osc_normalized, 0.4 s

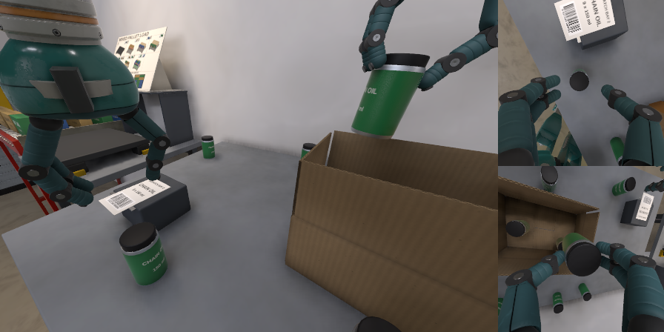R 429 -177 1090, 4 35 -94, 35 87 34, 42, tips 0 -30 145, 12 28 146, -12 30 146. L 395 168 960, 17 11 -98, 57 -82 1, 58, tips 0 38 146, 12 -37 146, -12 -37 147. Base. Head 0 26. Camera 200 0 1073, 90 0 -44, 0 -100 0

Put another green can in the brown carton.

[0.000, -0.003, -0.008, 0.000, 0.000, 0.000, 0.57, 0.000, 0.000, 0.000, 0.000, 0.000, 0.000, 0.000, 0.000, 0.000, 0.004, 0.008, -0.020, 0.000, 0.002, 0.019, 0.07, 0.000, 0.000, 0.000, 0.000, 0.000, 0.000, 0.000, 0.000, 0.000, 0.000, 0.000, 0.000, 0.000, 0.000]
